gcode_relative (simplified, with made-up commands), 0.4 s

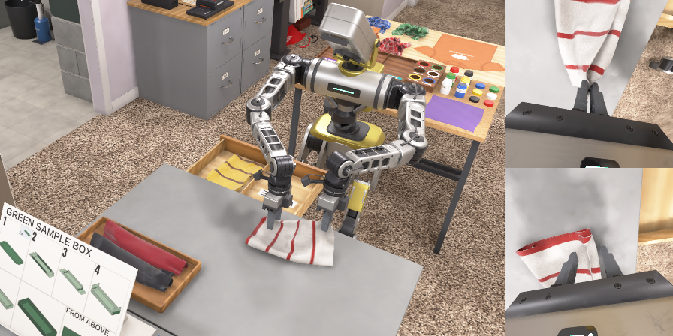R 586 -38 837, 8 -1 -100, -100 4 -9, 42. L 612 135 918, 13 -1 -99, -99 7 -13, 7. Base. Camera 1743 387 1952, -74 -33 -59, -44 90 5

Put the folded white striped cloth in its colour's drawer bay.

T1 G91 G1 X0.2 Y0.4 Z-0.9 A0.0 B0.0 C0.0 S42.6
T2 G91 G1 X-0.1 Y-1.0 Z0.9 A0.0 B0.0 C0.0 S4.4
